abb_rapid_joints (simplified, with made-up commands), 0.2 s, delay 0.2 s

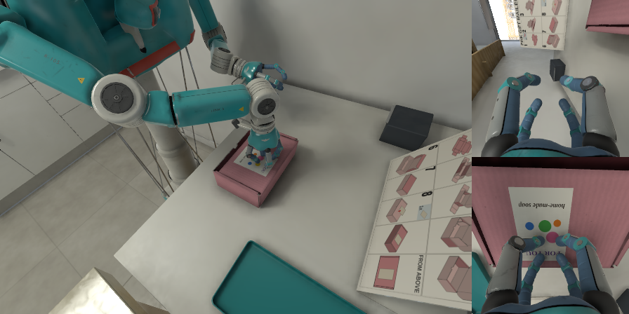R joints 59 -3 -53 44 45 -82 3, 492 11 87, 2 1 -100, 67 74 2, 31, tips 0 -21 123, 20 0 123, 0 23 123, -22 0 123. L joints -6 23 -41 122 -51 -60 112, 420 219 191, 96 14 -25, -8 -73 -68, 44, tips 0 29 123, 29 0 124, 0 -29 123, -29 0 123. Torso joints 612. Base. Camera 720 -349 605, -45 47 -76, 80 59 -11
T_ROB_R: MoveAbsJ [58.9,-2.7,-52.6,44.5,45.4,-82.0,2.9], v10, fine, tool0;
T_ROB_R: g_MoveTo 30.5;
T_ROB_R: Set_thumb [0.0,-21.0,123.1];
T_ROB_R: Set_index [20.1,0.0,123.2];
T_ROB_R: Set_middle [0.0,23.0,123.5];
T_ROB_R: Set_ring [-22.5,0.0,123.1];
T_ROB_L: MoveAbsJ [-5.6,23.5,-40.8,122.0,-50.8,-59.6,111.8], v10, fine, tool0;
T_ROB_L: g_MoveTo 44.4;
T_ROB_L: Set_thumb [0.0,29.0,123.1];
T_ROB_L: Set_index [29.0,0.0,123.5];
T_ROB_L: Set_middle [0.0,-28.9,122.9];
T_ROB_L: Set_ring [-29.3,0.0,123.1];
Set_torso [611.6];
Set_base [0.0,0.0,0.0];

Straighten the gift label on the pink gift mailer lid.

T_ROB_R: MoveAbsJ [57.1,-0.1,-52.6,47.1,45.2,-82.8,2.6], v80, fine, tool0;
T_ROB_R: g_MoveTo 34.3;
T_ROB_R: Set_thumb [0.0,-20.9,123.4];
T_ROB_R: Set_index [20.7,0.0,123.6];
T_ROB_R: Set_middle [0.0,25.9,125.4];
T_ROB_R: Set_ring [-26.8,0.0,124.9];
T_ROB_L: MoveAbsJ [-5.4,23.4,-40.8,121.8,-50.7,-59.7,111.6], v10, fine, tool0;
T_ROB_L: g_MoveTo 44.6;
T_ROB_L: Set_thumb [0.0,29.1,123.1];
T_ROB_L: Set_index [29.1,0.0,123.5];
T_ROB_L: Set_middle [0.0,-29.0,122.8];
T_ROB_L: Set_ring [-29.4,0.0,123.1];
